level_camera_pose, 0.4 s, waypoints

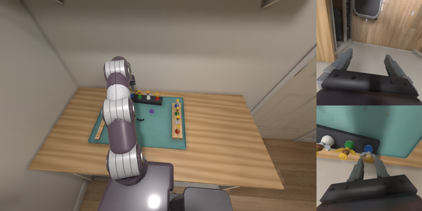R -209 676 678, -6 98 20, -96 0 -28, 34. L -468 521 -132, 0 100 0, -7 0 -100, 94. Base. Head -86 52. Camera 1596, 0 79 61, 100 0 0
R448669419494598520404500472034 L383630217500600500493500400094 B500500500 E500500

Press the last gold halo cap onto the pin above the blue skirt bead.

R448669419494598520404500472031 E501500
